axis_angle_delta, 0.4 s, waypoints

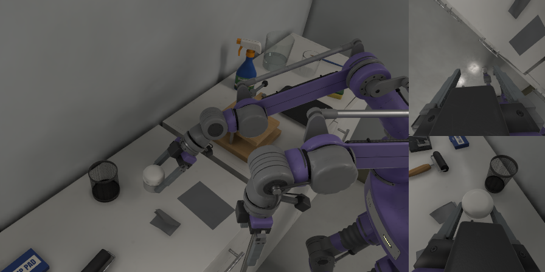R 736 -77 88, 65 20 -73, 30 -95 0, 61. L 534 200 215, 0 0 -100, 0 -100 0, 80. Camera 724 610 952, -12 -70 -70, -99 9 8

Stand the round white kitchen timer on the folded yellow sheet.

right position: -5.1 6.9 0.0; gripper: 4.9
left position: 0.0 0.0 0.0; rotation: -0.48 -0.88 0.04 0.1
